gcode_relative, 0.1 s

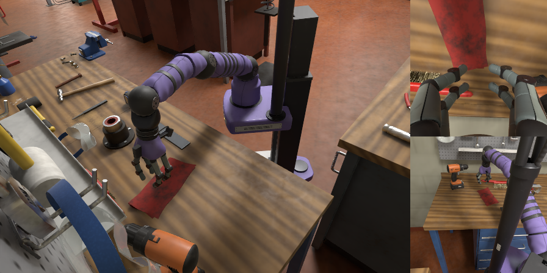R 409 609 1007, 12 18 -98, -81 59 2, 35, tips 19 -26 146, 18 25 146, -18 25 146, -18 -26 146. Camera 187 1103 1618, 7 -73 -68, -99 0 -11

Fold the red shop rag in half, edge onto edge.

G91 G1 X-5.8 Y1.1 Z2.7
